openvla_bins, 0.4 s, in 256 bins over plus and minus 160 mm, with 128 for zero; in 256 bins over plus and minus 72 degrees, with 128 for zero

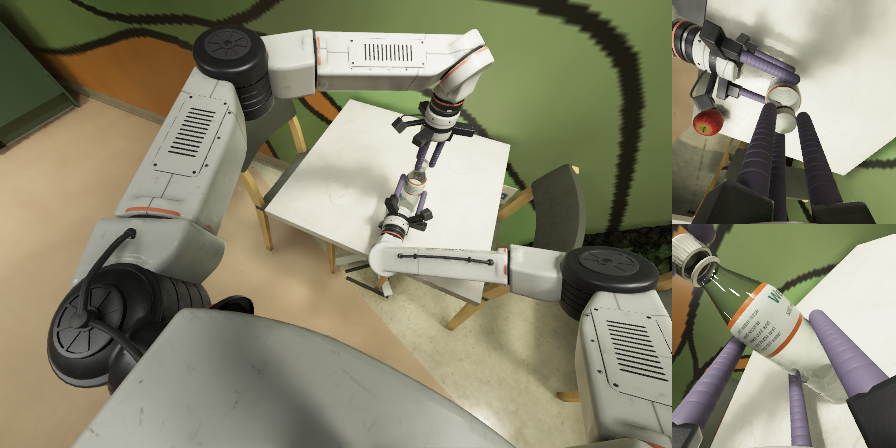R 219 -106 773, 38 -79 48, 92 32 -20, 82. L 230 -163 669, 1 52 86, -25 -83 50, 29. Camera 1423, 0 -52 -85

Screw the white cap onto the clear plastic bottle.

128 128 128 128 128 128 176 128 128 128 129 151 165 0
